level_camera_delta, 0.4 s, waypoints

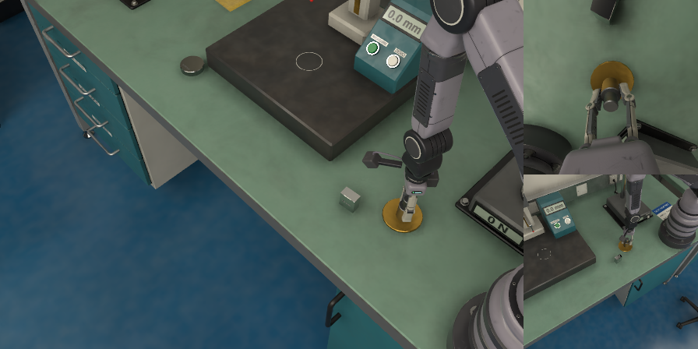R 244 915 578, 0 100 0, 5 0 100, 29. Camera 955, -3 81 59, 100 4 0

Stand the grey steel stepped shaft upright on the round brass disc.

R500501500500500500529
